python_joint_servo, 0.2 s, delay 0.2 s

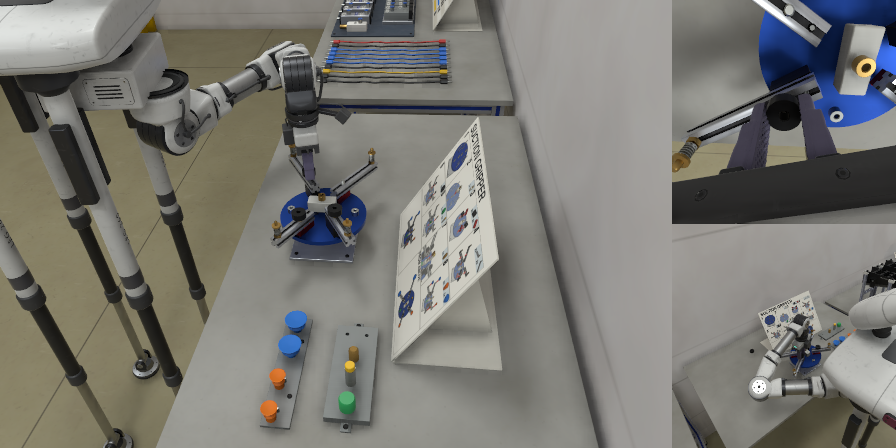R joints -56 90 64 136 71 107 87, 544 -54 149, 1 0 -100, 17 -99 0, 27. Torso joints 607. Base. Camera 661 -1060 820, -5 77 -63, 100 2 -5
arm.servo_j([-0.973, 1.579, 1.126, 2.371, 1.243, 1.872, 1.525])
arm.gripper.move(0.027)
torso.move(0.607)
base.move(0.000, 0.000, 0.000)

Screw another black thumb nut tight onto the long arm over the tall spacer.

arm.servo_j([-0.932, 1.489, 1.083, 2.372, 1.273, 1.962, 2.156])
arm.gripper.move(0.021)
